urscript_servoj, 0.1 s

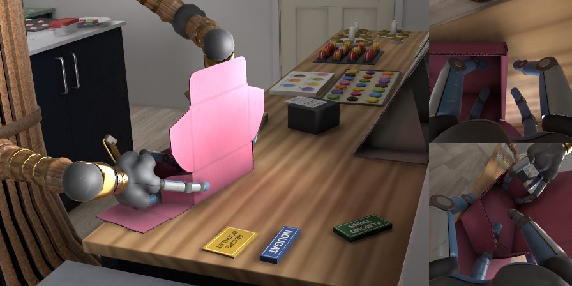R joints 69 5 -52 91 74 -94 2, 593 -151 839, 22 92 -34, 97 -23 1, 155, tips 0 -80 180, 32 5 189, 1 95 179, -14 6 184. L joints 34 52 -89 95 51 -90 0, 650 52 840, 4 -4 -100, -50 86 -6, 84, tips 0 52 179, 52 0 179, 0 -52 179, -51 0 179. Torso joints 417. Base. Camera 1238 -1339 1411, -38 86 -34, 92 39 -5
servoj([1.1960, 0.0823, -0.8990, 1.5804, 1.2977, -1.6465, 0.0263]) # right
rq_move(52) # right
set_thumb([0.000, -0.080, 0.180]) # right
set_index([0.032, 0.005, 0.189]) # right
set_middle([0.001, 0.095, 0.179]) # right
set_ring([-0.014, 0.006, 0.184]) # right
servoj([0.5867, 0.9119, -1.5533, 1.6542, 0.8960, -1.5788, -0.0017]) # left
rq_move(145) # left
set_thumb([0.000, 0.052, 0.179]) # left
set_index([0.052, 0.000, 0.179]) # left
set_middle([0.000, -0.052, 0.179]) # left
set_ring([-0.051, 0.000, 0.179]) # left
set_torso([0.417])
set_base([0.000, 0.000, 0.0000])

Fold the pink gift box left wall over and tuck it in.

servoj([1.1993, 0.0812, -0.8916, 1.5430, 1.3266, -1.6382, 0.0008]) # right
rq_move(73) # right
set_thumb([0.000, -0.065, 0.180]) # right
set_middle([0.000, 0.086, 0.181]) # right
set_ring([-0.032, 0.004, 0.189]) # right
servoj([0.5852, 0.9132, -1.5516, 1.6546, 0.8976, -1.5811, -0.0008]) # left
rq_move(148) # left
set_thumb([0.000, 0.049, 0.179]) # left
set_index([0.049, 0.000, 0.179]) # left
set_middle([0.000, -0.049, 0.179]) # left
set_ring([-0.048, 0.000, 0.179]) # left
set_torso([0.416])
set_base([0.000, 0.000, 0.0001])
